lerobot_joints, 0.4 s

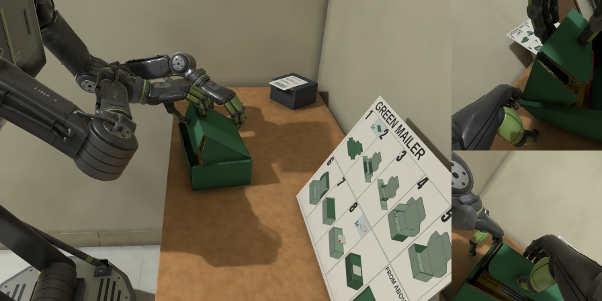R joints 58 17 -93 116 -15 -94 89, 470 33 934, 56 5 -82, 82 8 57, 38, tips 15 21 125, 21 73 125, 4 74 125, -12 71 122, -28 71 109. L joints 21 21 -18 91 50 -52 -27, 564 138 840, 26 -21 -94, -73 59 -34, 57, tips 15 -11 124, 20 -83 125, 4 -83 125, -13 -83 122, -27 -86 109. Torso joints 443. Base. Camera 440 -937 1422, 10 85 -52, 99 -10 2
{"right_j1.pos": 58.0, "right_j2.pos": 17.2, "right_j3.pos": -93.0, "right_j4.pos": 115.5, "right_j5.pos": -14.6, "right_j6.pos": -93.6, "right_j7.pos": 88.9, "right_grip.pos": 39, "right_thumb_x.pos": 14.8, "right_thumb_y.pos": 20.9, "right_thumb_z.pos": 124.5, "right_index_x.pos": 20.9, "right_index_y.pos": 72.8, "right_index_z.pos": 124.9, "right_middle_x.pos": 4.0, "right_middle_y.pos": 74.4, "right_middle_z.pos": 124.7, "right_ring_x.pos": -12.2, "right_ring_y.pos": 71.4, "right_ring_z.pos": 121.8, "right_little_x.pos": -27.6, "right_little_y.pos": 71.3, "right_little_z.pos": 108.9, "left_j1.pos": 21.4, "left_j2.pos": 21.4, "left_j3.pos": -17.6, "left_j4.pos": 90.8, "left_j5.pos": 49.7, "left_j6.pos": -52.3, "left_j7.pos": -26.8, "left_grip.pos": 60, "left_thumb_x.pos": 14.7, "left_thumb_y.pos": -10.8, "left_thumb_z.pos": 124.1, "left_index_x.pos": 20.4, "left_index_y.pos": -83.4, "left_index_z.pos": 125.0, "left_middle_x.pos": 4.4, "left_middle_y.pos": -83.0, "left_middle_z.pos": 125.2, "left_ring_x.pos": -12.8, "left_ring_y.pos": -82.8, "left_ring_z.pos": 121.9, "left_little_x.pos": -27.3, "left_little_y.pos": -85.6, "left_little_z.pos": 109.0, "t1.pos": 442.7, "forward.pos": 0.0, "left.pos": 0.0, "turn_left.pos": 0.0}

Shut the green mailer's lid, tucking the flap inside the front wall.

{"right_j1.pos": 53.4, "right_j2.pos": 16.8, "right_j3.pos": -101.4, "right_j4.pos": 111.7, "right_j5.pos": -33.3, "right_j6.pos": -94.3, "right_j7.pos": 96.2, "right_grip.pos": 47, "right_thumb_x.pos": 14.8, "right_thumb_y.pos": 15.9, "right_thumb_z.pos": 124.5, "right_index_x.pos": 20.9, "right_index_y.pos": 75.8, "right_index_z.pos": 125.9, "right_middle_x.pos": 4.0, "right_middle_y.pos": 75.8, "right_middle_z.pos": 125.7, "right_ring_x.pos": -12.2, "right_ring_y.pos": 76.6, "right_ring_z.pos": 121.8, "right_little_x.pos": -27.6, "right_little_y.pos": 78.3, "right_little_z.pos": 108.9, "left_j1.pos": 21.4, "left_j2.pos": 21.4, "left_j3.pos": -17.6, "left_j4.pos": 90.8, "left_j5.pos": 49.7, "left_j6.pos": -52.2, "left_j7.pos": -26.8, "left_grip.pos": 59, "left_thumb_x.pos": 14.8, "left_thumb_y.pos": -10.9, "left_thumb_z.pos": 124.1, "left_index_x.pos": 21.3, "left_index_y.pos": -82.4, "left_index_z.pos": 126.0, "left_middle_x.pos": 4.5, "left_middle_y.pos": -83.1, "left_middle_z.pos": 125.2, "left_ring_x.pos": -12.7, "left_ring_y.pos": -82.7, "left_ring_z.pos": 121.8, "left_little_x.pos": -27.9, "left_little_y.pos": -85.0, "left_little_z.pos": 108.8, "t1.pos": 442.8, "forward.pos": -0.1, "left.pos": 0.0, "turn_left.pos": 0.0}
